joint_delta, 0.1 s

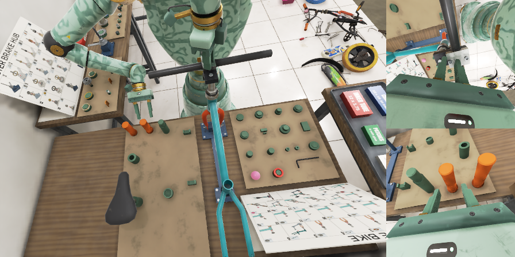R joints 42 70 -118 124 -27 -84 149, 291 -319 73, 82 1 -57, 1 -100 0, 50. L joints 130 13 -103 111 145 -90 1, 354 1 405, -1 0 -100, -90 44 1, 19. Torso joints 322. Base. Camera 746 -36 787, -44 -7 -90, 10 99 -13

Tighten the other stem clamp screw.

R500500500501500500500500 L561485441501523572716500
